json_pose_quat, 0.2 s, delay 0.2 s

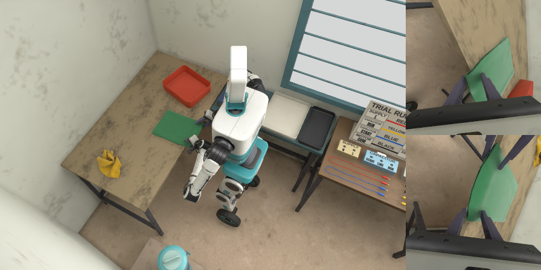R 368 -111 808, 64 21 -74, 71 23 67, 46. L 365 60 806, 64 -21 -74, 71 -23 67, 46. Base. Camera -273 875 2596, 28 -44 -85, -88 -47 -4
{"right": {"position": [0.368, -0.111, 0.808], "rotation": [0.211, 0.548, 0.756, 0.290], "gripper": 0.046}, "left": {"position": [0.365, 0.060, 0.806], "rotation": [0.291, 0.754, 0.550, 0.212], "gripper": 0.046}, "base": [0.000, 0.000, 0.000]}

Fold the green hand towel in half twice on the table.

{"right": {"position": [0.363, -0.113, 0.814], "rotation": [0.211, 0.547, 0.756, 0.290], "gripper": 0.030}, "left": {"position": [0.362, 0.062, 0.814], "rotation": [0.291, 0.754, 0.550, 0.213], "gripper": 0.029}}
